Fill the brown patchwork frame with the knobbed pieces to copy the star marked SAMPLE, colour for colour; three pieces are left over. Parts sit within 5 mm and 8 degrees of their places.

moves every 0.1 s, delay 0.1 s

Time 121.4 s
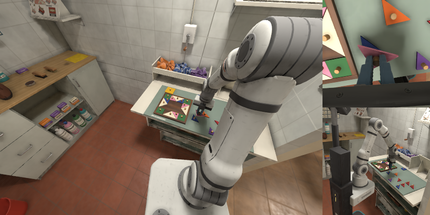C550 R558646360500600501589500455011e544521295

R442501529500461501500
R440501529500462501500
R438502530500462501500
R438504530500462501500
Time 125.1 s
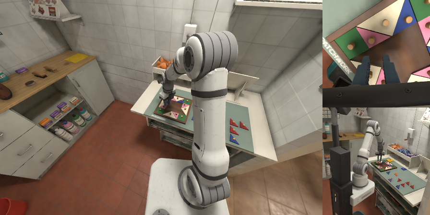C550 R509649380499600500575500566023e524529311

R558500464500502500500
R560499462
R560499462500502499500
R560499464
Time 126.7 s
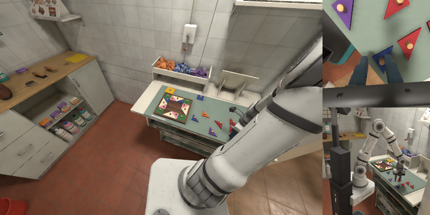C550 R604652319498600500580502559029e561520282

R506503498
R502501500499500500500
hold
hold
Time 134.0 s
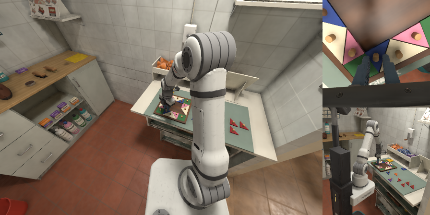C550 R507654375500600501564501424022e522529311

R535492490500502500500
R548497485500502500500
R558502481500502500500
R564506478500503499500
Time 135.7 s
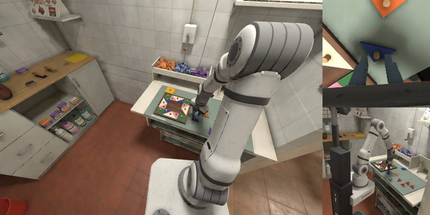C550 R557655359500600500559500419029e544524302

R500513499
R500508500
R500504500
R500502500
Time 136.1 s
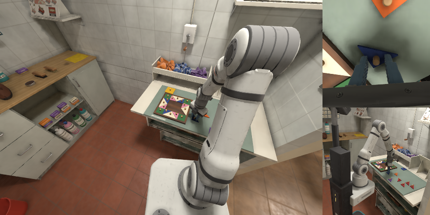C550 R557661359500600500559500419029e545526306

hold
hold
R500500500500500500471
hold
hold
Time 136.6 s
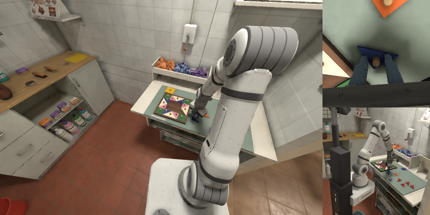C550 R557661359500600500559500419029e545526306

hold
hold
hold
hold
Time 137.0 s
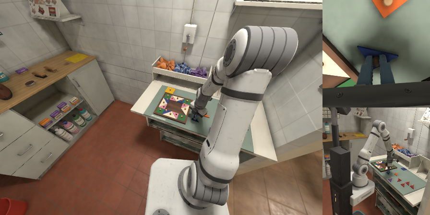C550 R557661359500600500559500419011e545526306

hold
R500484499
R500470500
R495469502
R489478506500499501500
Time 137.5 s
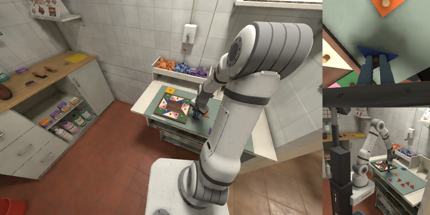C550 R556653359500600501559500419011e544524302

R478489514500498500500
R468497519500497500500
R463504523500497500500
R463507524500496501500
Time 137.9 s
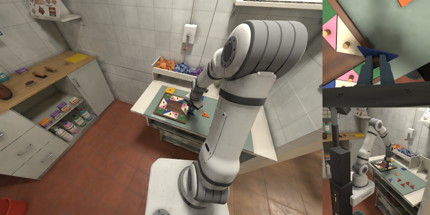C550 R546649365501600501562500421011e540523300

R470508519
R478507513500498500500
R488505507
R495503502
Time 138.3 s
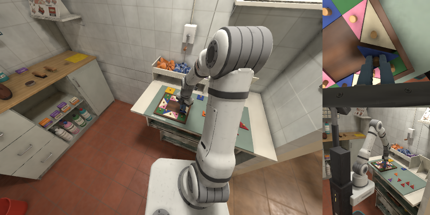C550 R534652373500600500565500424011e535526308

R500501500501500501500
hold
R500500500
hold
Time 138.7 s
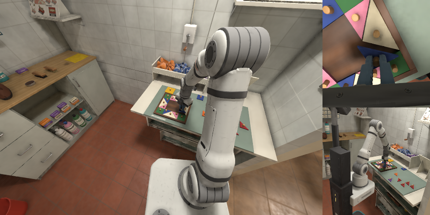C550 R534653373500600501565501424011e534527308

hold
hold
R500505500
R500511500
R500514500
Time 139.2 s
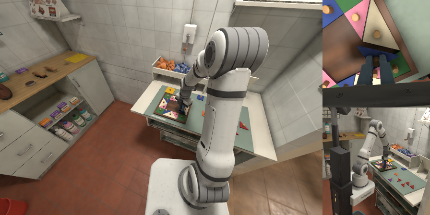C550 R534654373500600501565501424011e534527309

R500512500
R501508498
R502505497
R503503496
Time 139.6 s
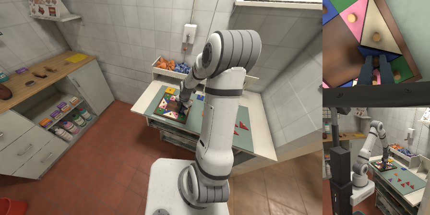C550 R534659373500600501565501424011e534529312

R503501496
R502500497
hold
hold
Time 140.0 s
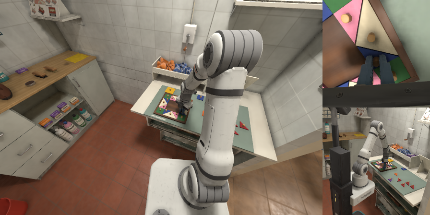C550 R535660371500600501565501424011e535529312

R500500500500500500514
R500500500500500500511
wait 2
R500498500
R500487500
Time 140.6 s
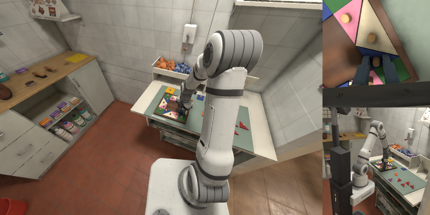C550 R535660371500600501565501424022e535529312

R501475499
R507473496
R517480492500501500507
R533489486499503500500
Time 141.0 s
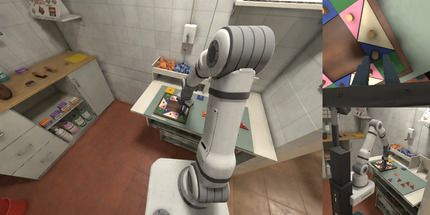C550 R536652371500600501565501424022e536526306

R547495479499505500500
R558499473500505500500
R563500469500506499500
R567500467500506499500
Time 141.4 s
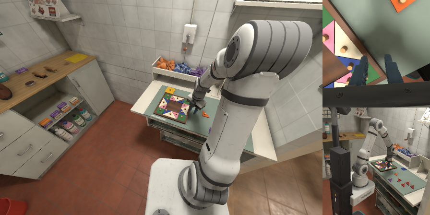C550 R554649362499600501560501420029e542522299

R569500468500506499500
R570503469500506499500
R570504470499506499500
R567505471499506499500
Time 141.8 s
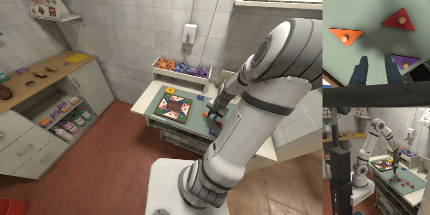C550 R583649348499600501553502415029e553522293

R563506471500506499500
R553507476500505499500
R540507482499503499500
R524506490499502499500
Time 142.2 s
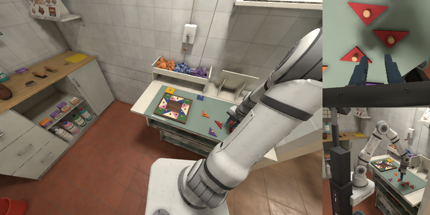C550 R608652336499600501545502411029e565524291

R511505495
hold
hold
hold
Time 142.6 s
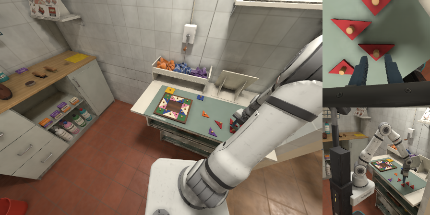C550 R615654333500600501544501410029e569526291

R501507500
R501514500
R501516500
R500513500
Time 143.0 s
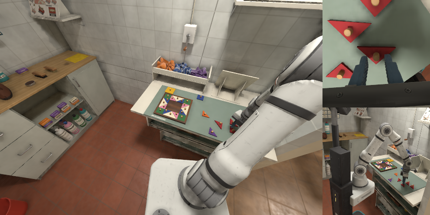C550 R615657333500600500544500410029e571527292

R500509499
R500505500
R500502500
hold
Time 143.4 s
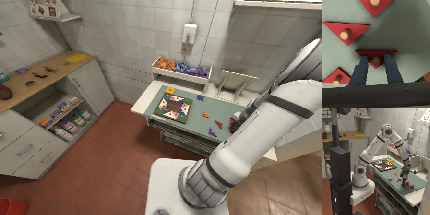C550 R615661333500600501544500410029e573528294

hold
R500500500500500500471
hold
hold
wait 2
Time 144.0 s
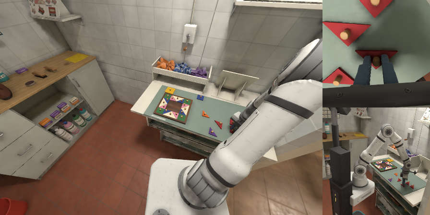C550 R615661333500600501544500410014e573529295

hold
hold
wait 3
R499482500
R498465500500499500500
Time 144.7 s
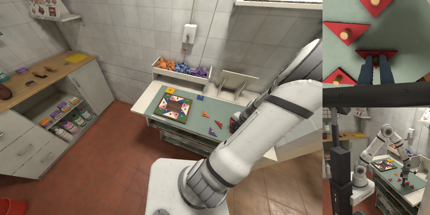C550 R615660333500600500544500410011e573529295

R492463502500496500500
R484473506500492500500
R470486514500485500500
R457494520500478500500
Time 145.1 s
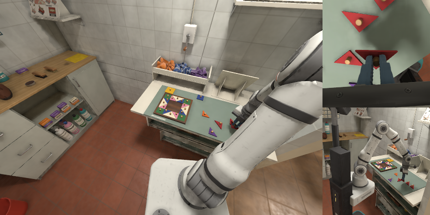C550 R610647335500600501551500414011e564523288

R446499525500471501500
R440501528500467501500
R435501530500466501500
R433501531500466501500
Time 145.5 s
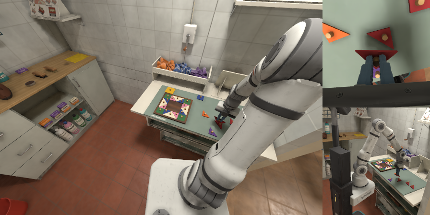C550 R587646346500600500583500444011e555521290

R432501532501465501500
R432502533501465501500
R432503534500465501500
R433505534500466501500
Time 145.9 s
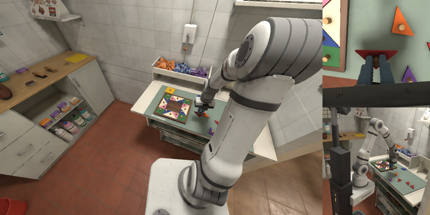C550 R558647360500600500600500491011e545521296

R435508531500468501500
R440510527501470501500
R454510521501477501500
R469509515500484501500
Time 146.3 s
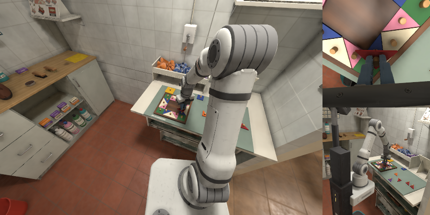C550 R532650373500600500593500536011e535525306

R485507508500491501500
R495506503
hold
hold
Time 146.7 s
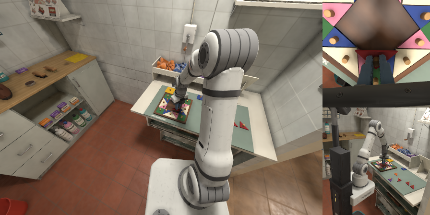C550 R526653376499600500589501546011e531528310

hold
R500505500
R500510500
R500512500
R500511499
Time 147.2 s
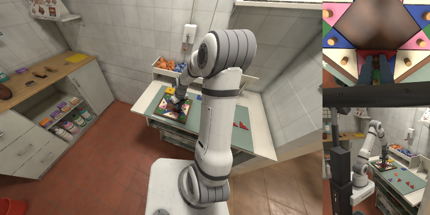C550 R526655376499600500589501546011e531529312

R501508498
R501505498
R502503496
R502502495
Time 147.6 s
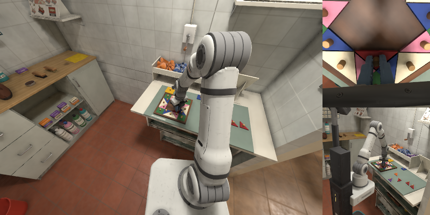C550 R527659375499600500589501546011e531530314

hold
hold
hold
R500500499500500500515
R500500499500500500512
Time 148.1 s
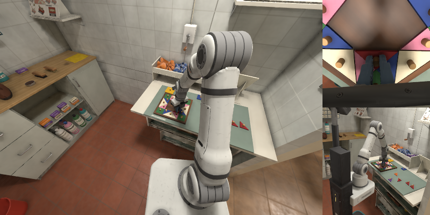C550 R527659374499600500589501546011e532530314

hold
hold
R500492500
R501480500
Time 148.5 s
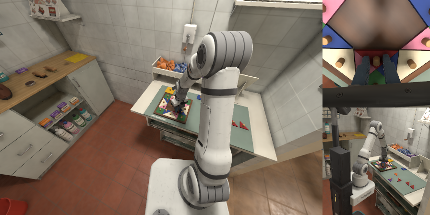C550 R527659374499600500589501546023e531530314

R504474499
R510477496
R520485492500501500507
R534493487
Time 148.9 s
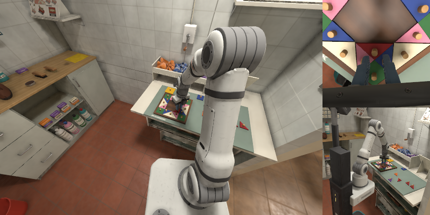C550 R529651373499600500589501546023e533526307

R546498483
R555499481
R559499479
R561500477
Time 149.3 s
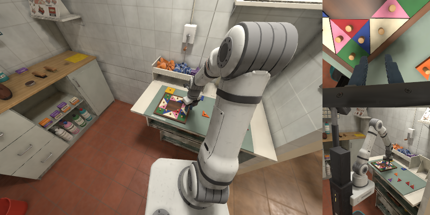C550 R547649366499600501589501545030e540523301

R561502476499501499500
R562503476
R562505476
R561507477
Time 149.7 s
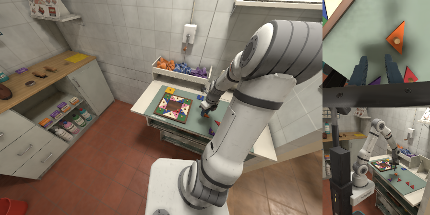C550 R573649356499600500590501544030e550523297

R553507480
R541507485
R527506491
R514505496
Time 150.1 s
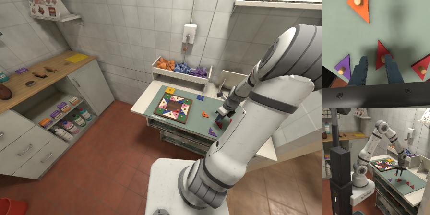C550 R594652348498600500590501544030e560524296

R506503498
hold
hold
hold
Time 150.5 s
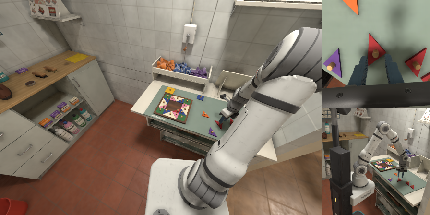C550 R598653346499600500590501544030e562525296

R499507500
R498514500
R498516500
R499514500
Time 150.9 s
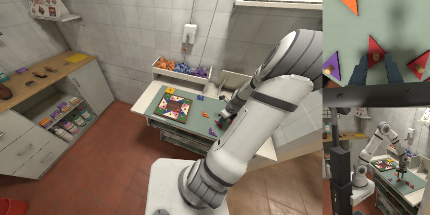C550 R598657346499600500590501544030e563526298

R500509500
R500505500
R500502500
hold
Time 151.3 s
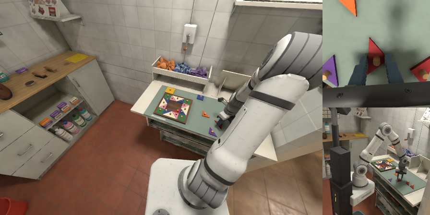C550 R598661346499600500590501544030e565528301

hold
R500499500500500500471
hold
hold
R500500500
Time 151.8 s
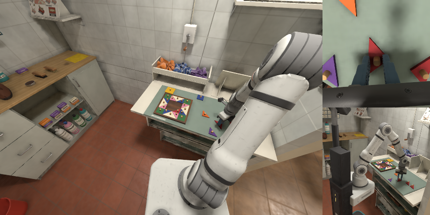C550 R598661346499600500590501544017e565528301

hold
hold
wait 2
R500482501
R499465502
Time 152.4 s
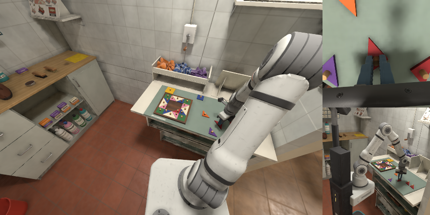C550 R598661346499600500590501544011e565528301

R493462505
R486473509
R475486518
R464495526500499500500
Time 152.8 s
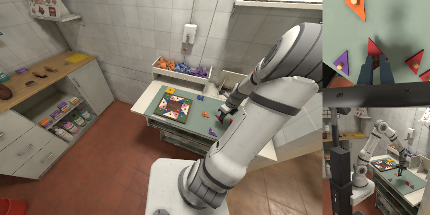C550 R594646349500600500590500544011e558523294

R453499533500498500500
R446500537500497501500
R442499539501497501500
R441499539501498501500
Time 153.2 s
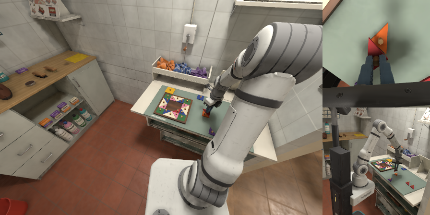C550 R577646362500600499589500546011e551524299

R441502539501498501500
R443505539500498501500
R446508538500498501500
R451511535501498500500
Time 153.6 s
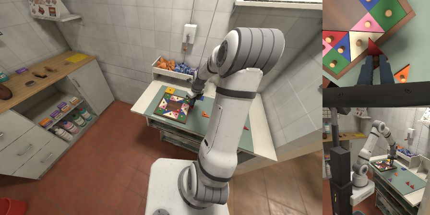C550 R549647381500600499587501550011e542527309

R462512527
R473511519500499501500
R486508510
R495506504
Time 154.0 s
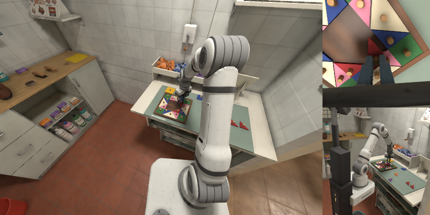C550 R535652391500600499586501551011e535534319

hold
hold
hold
R500505500
R499511500
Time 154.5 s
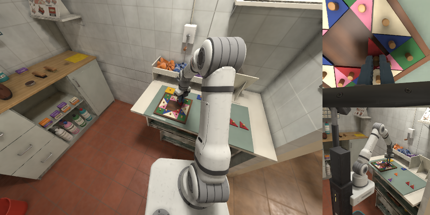C550 R534653392499600500586501551011e535535320

R499513501
R499511501
R501508501
R502505501
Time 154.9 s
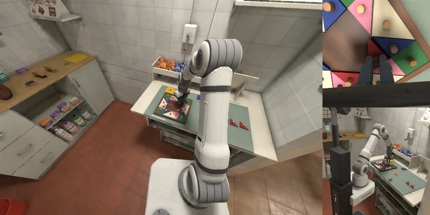C550 R534657392499600500586501551011e535537323

R503503501
R504502501
hold
hold
